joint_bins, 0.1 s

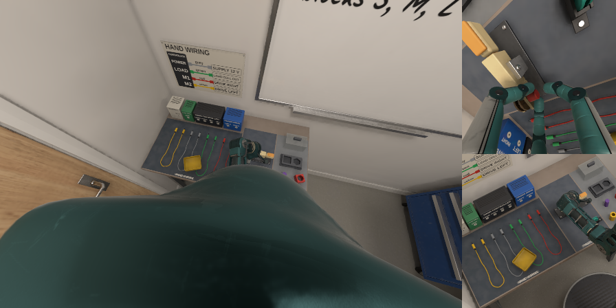R joints -11 5 89 -41 -74 -102, 469 1 66, 14 0 -99, -50 86 -7, 20, tips 0 -18 152, 15 9 152, -17 10 153. Torso joints 811. Camera 89 15 883, 41 10 -91, 25 -97 0

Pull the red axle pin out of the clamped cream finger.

128 128 128 128 128 128 26 128 130 127 125 127 127 130 126 127 128
